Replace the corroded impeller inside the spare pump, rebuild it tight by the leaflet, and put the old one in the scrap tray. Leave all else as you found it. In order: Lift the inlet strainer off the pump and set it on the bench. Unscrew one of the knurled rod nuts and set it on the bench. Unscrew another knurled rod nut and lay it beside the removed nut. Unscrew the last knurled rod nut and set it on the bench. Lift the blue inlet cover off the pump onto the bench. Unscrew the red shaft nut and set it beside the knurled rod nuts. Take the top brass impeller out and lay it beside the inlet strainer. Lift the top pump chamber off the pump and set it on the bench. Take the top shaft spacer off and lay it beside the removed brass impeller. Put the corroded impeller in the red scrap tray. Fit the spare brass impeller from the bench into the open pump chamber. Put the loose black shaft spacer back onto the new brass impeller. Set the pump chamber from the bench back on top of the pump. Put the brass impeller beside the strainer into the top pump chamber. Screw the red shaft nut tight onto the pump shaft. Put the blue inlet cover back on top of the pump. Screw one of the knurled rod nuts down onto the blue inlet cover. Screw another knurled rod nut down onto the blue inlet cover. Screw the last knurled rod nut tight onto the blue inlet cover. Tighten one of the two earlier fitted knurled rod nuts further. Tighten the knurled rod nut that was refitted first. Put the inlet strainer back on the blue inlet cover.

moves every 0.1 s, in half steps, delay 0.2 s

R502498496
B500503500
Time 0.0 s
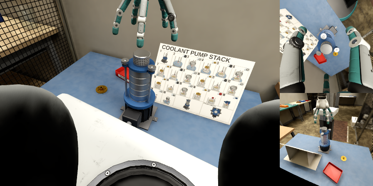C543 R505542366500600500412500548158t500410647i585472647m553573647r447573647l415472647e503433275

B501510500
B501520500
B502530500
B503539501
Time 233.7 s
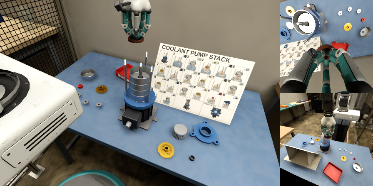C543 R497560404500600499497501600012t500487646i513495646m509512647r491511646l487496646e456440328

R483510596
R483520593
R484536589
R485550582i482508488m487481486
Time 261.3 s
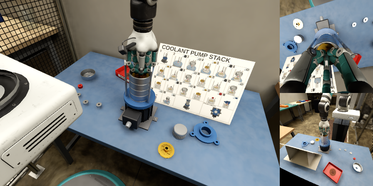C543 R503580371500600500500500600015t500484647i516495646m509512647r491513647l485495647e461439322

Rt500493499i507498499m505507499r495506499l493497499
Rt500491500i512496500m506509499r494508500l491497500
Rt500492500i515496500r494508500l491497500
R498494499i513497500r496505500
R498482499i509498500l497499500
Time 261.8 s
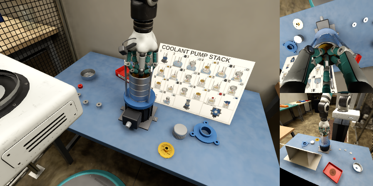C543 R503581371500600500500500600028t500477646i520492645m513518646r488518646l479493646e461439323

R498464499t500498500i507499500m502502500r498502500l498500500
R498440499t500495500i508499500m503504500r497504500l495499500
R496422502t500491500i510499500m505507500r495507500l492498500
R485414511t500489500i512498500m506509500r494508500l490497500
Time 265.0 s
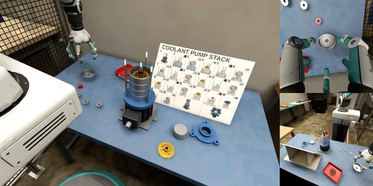C543 R424612444500600500497500600102t500441647i556482647m535548647r465548647l444482647e430477372

R503532497
R501510498
R500502497500498500500
hold
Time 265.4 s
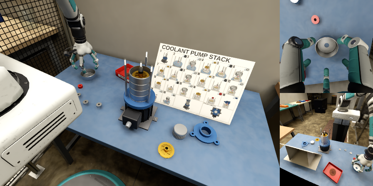C543 R424626444500600500497500600102t500441647i556482647m535548647r465548647l444482647e430487376

hold
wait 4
R500504497
R500514497
R498528496
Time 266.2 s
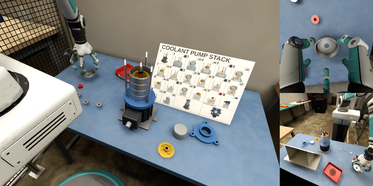C543 R424626444500600500497500600102t500441647i556482647m535548647r465548647l444482647e429487377

R498538496
R500540497
R500536497
R500524497
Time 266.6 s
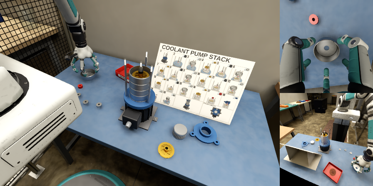C543 R424632444500600500497500600102t500441647i556482647m535548647r465548647l444482647e429492378

R501516496t500502500i498501500m499499500r501499500l502500500
R501508498t500505500i495502500m497496500r503496500l505501500
R501504498t500505500
R501500498t500505500i495501500m497496500r503496500l505502500
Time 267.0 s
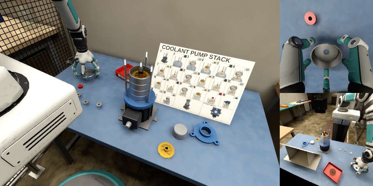C543 R424639444500600500497500600102t500441647i556482647m535548647r465548647l444482647e429497380

Rt500505500i495501500m497496500r503496500l505502500
Rt500505500i495501500m497496500r503496500l505502500
Rt500499500i500500499m497496500r503496500l505501500
Ri501500500m500499500r500499500l501500500
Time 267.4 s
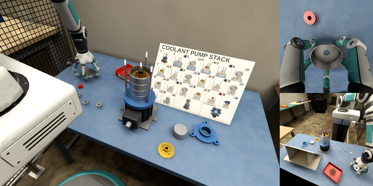C543 R424640444500600500497500600091t500447647i551483647m532543647r469543647l449484647e429498380

R500498497t500506499i492503499m496494499r504494499l507502499
Rt500513498i483506497m490487497r509487497l515505497
Rt500517497i477507495m486482495r513482495l522507495
R500494497
R501484498
R501468498m488482495
R501440498
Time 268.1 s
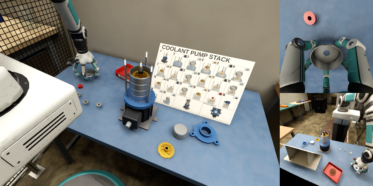C543 R424640444500600500497500600085t500449647i549485647m529541646r471540647l453484647e429498380

R500414497
R500398497
R500392497
R501390498
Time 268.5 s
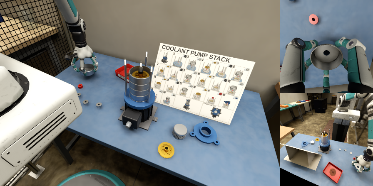C543 R424628444500600500497500600085t500449647i549485647m530541646r471540647l453484647e429488377

R501390498
R501390496
R501388496r513483495l520507495
R505390494
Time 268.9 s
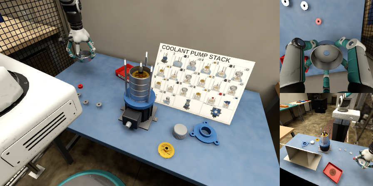C543 R424605444500600500497500600085t500449647i549485647m530541646r471540647l453484647e430472369

R511392491
R521396479
R533400468
R548414454
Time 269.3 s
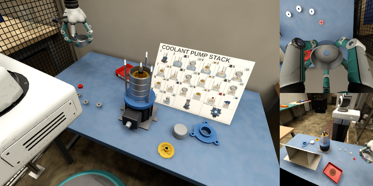C543 R424585443500600500497500600085t500449647i549485647m530541646r471540647l453485647e431460360

R557428443
R566446436
R573462431
R578478428
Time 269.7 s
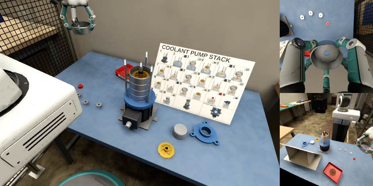C543 R434563434500600500497500600085t500449647i549485647m530541646r471540647l453485647e435447346

R580486426
R579490423
R579492423
R580492426
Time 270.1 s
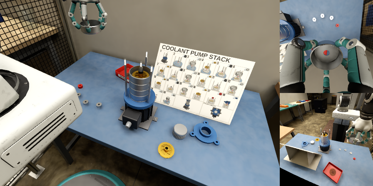C543 R451558419500600500497500600085t500449647i549485647m530541646r471540647l453485647e441440334

R580492426
R580492426
R579492423
R579490423
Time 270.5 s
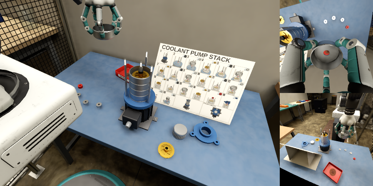C543 R468557403500600500497500600085t500449647i549485647m530541646r471540647l453485647e444435323

R578492425
R580492426
R580492426
R573498431
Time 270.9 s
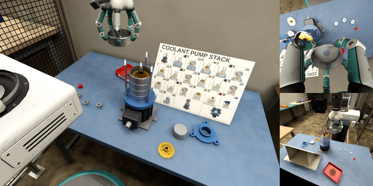C543 R485555387500600500497500600085t500449647i549485647m530541646r471540647l453485647e447433314

R564504439
R541514462
R517520483
R504514495
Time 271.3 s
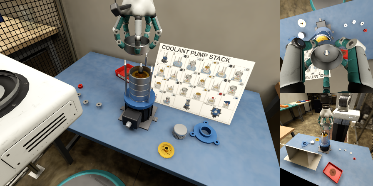C543 R499555374500600500497500600085t500449647i549485647m530541646r471540647l453485647e449432309

hold
hold
hold
hold
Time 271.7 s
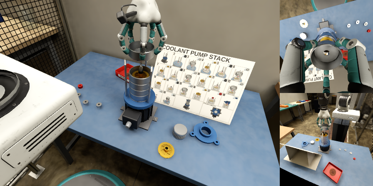C543 R503559371500600500497500600085t500449647i549485647m530541646r471540647l453485647e450433310

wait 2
R501508498502500501500
R503522500
R503534500
R501542498m487483495l520508495
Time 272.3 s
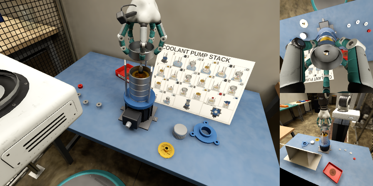C543 R503559371500600500497500600085t500449647i549485647m530541646r471540647l453485647e451433311

R500546497
R500546497
R500536497
R500528497
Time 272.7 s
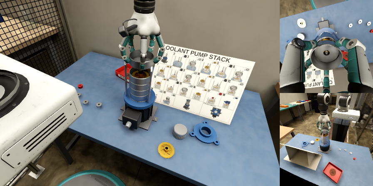C543 R503569371500600500497500600085t500449647i549485647m530541646r471540647l453485647e455435316

R500520497
R500516497
hold
hold
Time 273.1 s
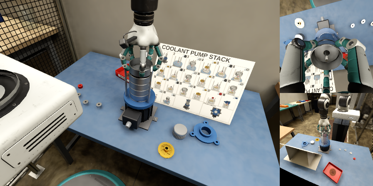C543 R503576371500600500497500600085t500449647i549485647m530541646r471540647l453485647e459437320

hold
R500500497500504500500t500511498i484504497m490487497r510487497l515506497
R500500497500506500500t500504499i494501499m497495499r503495499l505502499
Rt500499500i501500500m500501500r499500500l499500500
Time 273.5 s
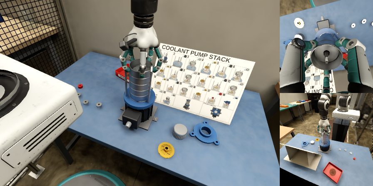C543 R503577371500600500497500600085t500449647i549485647m530541646r471540647l453485647e459438321

Rr499500500
Rt500499500m500501500r499500500
Ri501500500r500501500l499500500
Rt500497500i503499500m502502500r499502500l498499500
R498498499500502500500t500493500i507498500m504505500r495506500l493497500
Rt500491500i511497500m506508500r494508500l490496500
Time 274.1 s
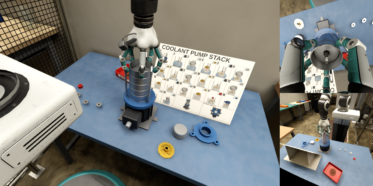C543 R503577371500600500499500600089t500447647i550484647m531543647r470542647l451485647e460438321

Ri512497500
Ri510498499
Ri504499500m501501500
R500486497i498500500
